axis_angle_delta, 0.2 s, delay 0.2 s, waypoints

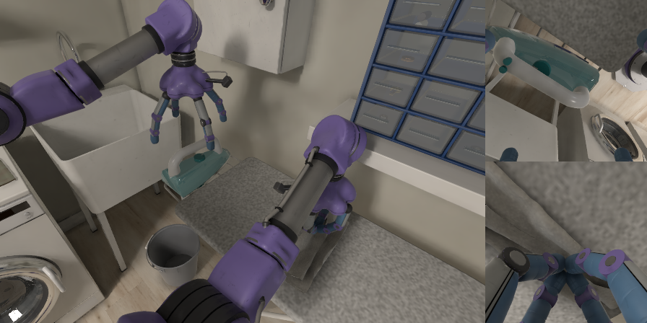R 711 -443 929, 2 -5 -100, 97 -24 3, 6, tips 0 -14 177, 11 -1 176, 0 12 177, -11 0 177. L 738 -30 1090, 0 0 -100, -43 -90 0, 195, tips 0 110 179, 110 0 179, 0 -110 179, -110 0 179. Camera 244 -458 1463, 70 36 -61, 48 -88 3

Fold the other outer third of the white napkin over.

right position: 0.0 0.1 -2.3; rotation: -0.45 0.89 0.02 1.8; gripper: 0.7; thumb: 0.0 -0.1 0.0; index: 0.0 0.0 0.0; middle: 0.0 -0.1 0.0; ring: 0.0 0.1 0.0
left position: 0.0 0.0 0.0
